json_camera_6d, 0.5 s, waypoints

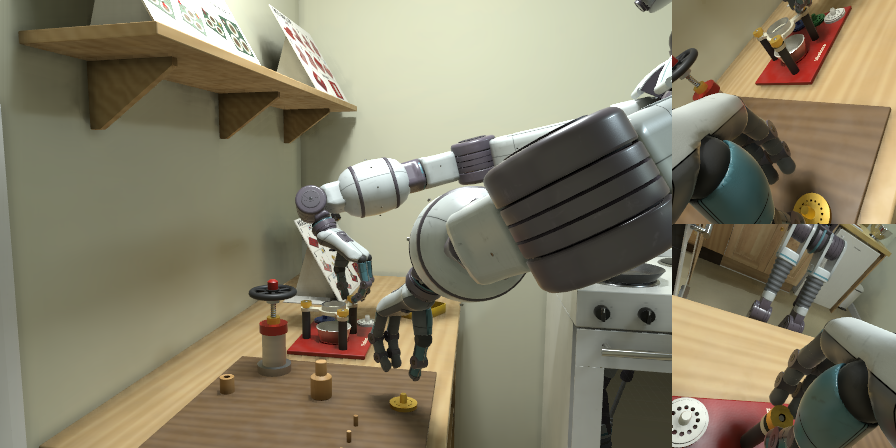R 42 176 1399, 1 99 12, 77 7 -63, 21, tips 22 35 154, 34 78 155, 9 75 155. L 120 253 999, 0 99 11, 59 9 -80, 40, tips 21 -28 153, 34 -88 154, 9 -88 154. Base. Camera 457, -1 -99 -12
{"right": {"position": [0.042, 0.176, 1.399], "rotation": [0.633, -0.096, 0.768, 0.774, 0.067, -0.629], "gripper": 0.021, "thumb": [0.022, 0.035, 0.154], "index": [0.034, 0.078, 0.155], "middle": [0.009, 0.075, 0.155]}, "left": {"position": [0.120, 0.253, 0.999], "rotation": [0.806, -0.066, 0.588, 0.592, 0.089, -0.801], "gripper": 0.040, "thumb": [0.021, -0.028, 0.153], "index": [0.034, -0.088, 0.154], "middle": [0.009, -0.088, 0.154]}, "base": [0.000, 0.000, 0.000]}

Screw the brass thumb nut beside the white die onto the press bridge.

{"right": {"position": [0.042, 0.177, 1.400], "rotation": [0.973, -0.040, 0.227, 0.230, 0.111, -0.967], "gripper": 0.003, "thumb": [0.023, 0.053, 0.149], "index": [0.033, 0.068, 0.153], "middle": [0.009, 0.069, 0.152]}, "left": {"position": [0.120, 0.253, 1.000], "rotation": [0.806, -0.066, 0.588, 0.592, 0.089, -0.801], "gripper": 0.040, "thumb": [0.021, -0.028, 0.153], "index": [0.034, -0.087, 0.154], "middle": [0.009, -0.088, 0.154]}, "base": [0.000, 0.000, 0.000]}
